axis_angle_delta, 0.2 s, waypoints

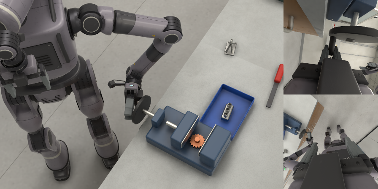R 340 39 444, 0 0 -100, 0 -100 0, 94. L 272 306 32, 94 -32 9, -7 7 100, 18. Camera 1112 306 1507, -53 4 -85, 21 97 -9

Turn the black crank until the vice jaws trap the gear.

right position: 0.0 -0.1 0.0; rotation: 0.96 -0.26 0.09 0.1
left position: 1.7 -1.7 2.9; rotation: -0.53 -0.83 -0.19 0.7; gripper: 1.5
